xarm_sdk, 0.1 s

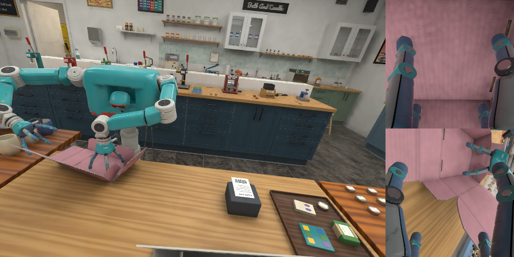R 404 -270 923, 11 84 -53, 75 28 60, 126, tips 0 -73 123, 73 0 123, 0 73 123, -73 0 123. L 426 42 836, 0 0 -100, -47 89 0, 126, tips 0 72 123, 68 0 126, 0 -73 123, -73 0 123. Base. Camera 1126 427 1387, -91 2 -41, -2 100 9
right.set_servo_cartesian([403.5, -270.1, 922.8, 131.3, -36.7, 144.6])
right.set_gripper_position(850)
right.move_thumb(0.0, -72.5, 123.1)
right.move_index(72.5, 0.0, 123.1)
right.move_middle(0.0, 72.9, 123.4)
right.move_ring(-73.0, 0.0, 123.1)
left.set_servo_cartesian([425.8, 41.6, 836.3, 179.8, 0.1, -152.3])
left.set_gripper_position(850)
left.move_thumb(0.0, 72.4, 123.5)
left.move_index(68.3, 0.0, 126.3)
left.move_middle(0.0, -72.7, 122.9)
left.move_ring(-72.8, 0.0, 123.1)
base.move(0.0, 0.0, 0.0)

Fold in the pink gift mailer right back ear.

right.set_servo_cartesian([403.5, -270.1, 922.9, 131.3, -36.7, 144.6])
right.move_thumb(0.0, -72.0, 122.7)
right.move_index(72.6, 0.0, 123.7)
right.move_middle(0.0, 73.6, 122.6)
right.move_ring(-72.9, 0.0, 122.5)
left.set_servo_cartesian([425.4, 41.2, 827.8, 180.0, 0.1, -152.3])
left.move_thumb(0.0, 72.5, 123.7)
left.move_index(72.3, 0.0, 123.3)
left.move_middle(0.0, -72.8, 122.8)
left.move_ring(-72.9, 0.0, 123.0)
